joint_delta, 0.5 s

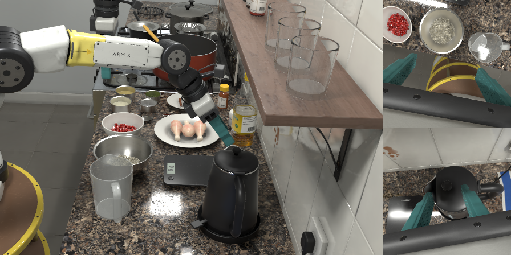R joints -17 31 3 73 -21 45 18, 784 14 289, 57 9 -82, 16 -99 0, 52. L joints -2 0 0 89 -9 92 2, 467 213 384, 0 0 -100, 0 -100 0, 110. Camera 626 -992 886, 6 86 -50, 100 -4 6

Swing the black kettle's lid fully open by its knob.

R505532498482500484497500
